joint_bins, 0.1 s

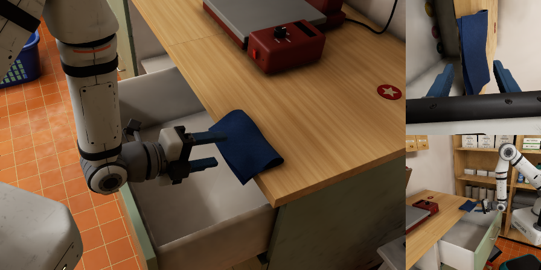R joints -67 44 142 -160 81 92, 327 436 259, 67 70 -26, 18 19 97, 60. Torso joints 489. Camera 477 -40 818, -24 65 -72, 94 35 0

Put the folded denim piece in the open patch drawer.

130 128 123 127 124 126 139 128
